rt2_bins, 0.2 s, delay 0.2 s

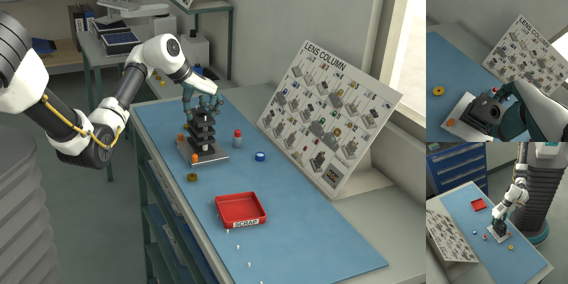R 563 -321 1000, 0 0 -100, 64 -77 0, 45, tips 15 16 124, 23 76 126, 6 76 126, -10 40 59, -21 39 53. Base. Camera -526 -709 1593, 82 27 -51, 31 -95 1

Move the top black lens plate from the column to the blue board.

0 128 128 138 128 128 128 175 128 128 128 128 128 128 128 128 128 128 129 127 128 128 128 128 128 128
